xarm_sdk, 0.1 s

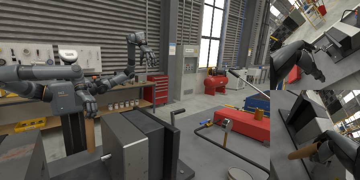R 445 51 270, 9 -19 -98, 89 45 -1, 39, tips 16 20 123, 26 76 125, 6 75 124, -15 70 121. L 397 459 527, 0 0 -100, -100 0 0, 96, tips 17 12 122, 29 -106 124, 6 -107 125, -18 -107 121. Camera 1129 -44 549, -85 48 -22, 50 87 -2
right.set_servo_cartesian([444.9, 51.4, 270.3, -179.6, 12.1, 116.6])
right.set_gripper_position(346)
right.move_thumb(16.4, 19.8, 123.2)
right.move_index(26.2, 75.9, 124.7)
right.move_middle(5.6, 74.8, 124.5)
right.move_ring(-14.6, 69.5, 121.1)
left.set_servo_cartesian([397.2, 459.0, 527.1, 179.8, -0.2, -89.7])
left.set_gripper_position(850)
left.move_thumb(16.9, 12.3, 122.1)
left.move_index(29.0, -105.7, 123.6)
left.move_middle(5.6, -106.6, 124.6)
left.move_ring(-18.0, -106.6, 121.0)

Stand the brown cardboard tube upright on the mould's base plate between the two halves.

right.set_servo_cartesian([466.4, 35.2, 270.2, -179.7, 12.1, 116.6])
right.set_gripper_position(216)
right.move_thumb(18.2, 30.9, 121.9)
right.move_index(25.2, 67.3, 123.5)
right.move_middle(5.6, 72.0, 123.9)
right.move_ring(-14.8, 69.4, 121.2)
left.set_servo_cartesian([403.1, 465.6, 511.0, 179.1, -6.7, -84.2])
left.set_gripper_position(737)
left.move_thumb(16.9, 1.3, 123.1)
left.move_index(28.0, -94.7, 124.6)
left.move_middle(5.6, -94.6, 124.6)
left.move_ring(-17.0, -94.6, 121.0)
